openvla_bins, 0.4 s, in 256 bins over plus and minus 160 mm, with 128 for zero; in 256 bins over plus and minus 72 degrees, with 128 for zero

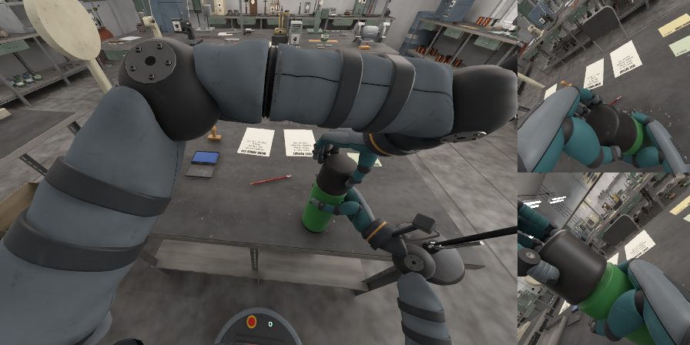R 151 50 448, -93 -20 30, 35 -69 64, 59, tips 15 16 123, 21 103 125, 4 76 125, -12 85 122, -28 100 105. L 175 -6 370, 0 67 74, 21 72 -66, 65, tips 15 -11 124, 22 -90 125, 4 -90 125, -13 -83 122, -27 -86 109. Camera 520, 0 -68 -74

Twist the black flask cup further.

128 128 128 128 128 128 115 128 128 128 128 128 128 128 128 128 128 124 128 128 128 128 128 127 127 128 128 128 180 125 166 139 129 104 130 127 114 130 128 125 128 128 126 128
